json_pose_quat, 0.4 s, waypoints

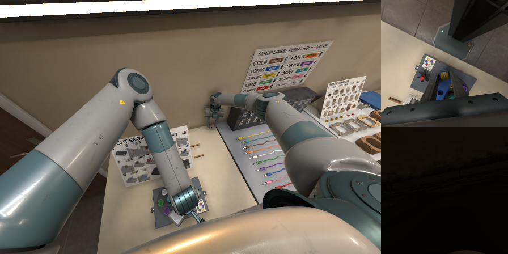R 712 -370 53, 0 0 -100, -34 -94 0, 48. L 214 -31 135, 0 0 -100, -56 83 0, 35. Base. Camera 130 -26 812, 62 -18 -76, -28 -96 0
{"right": {"position": [0.712, -0.370, 0.053], "rotation": [0.001, -0.985, 0.173, -0.001], "gripper": 0.048}, "left": {"position": [0.214, -0.031, 0.135], "rotation": [0.001, -0.292, 0.956, -0.002], "gripper": 0.035}, "base": [0.000, 0.000, 0.000]}

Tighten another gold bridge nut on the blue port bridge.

{"right": {"position": [0.711, -0.370, 0.053]}, "left": {"position": [0.214, -0.029, 0.136], "rotation": [0.001, -0.701, 0.713, -0.001]}, "base": [0.001, 0.000, 0.000]}
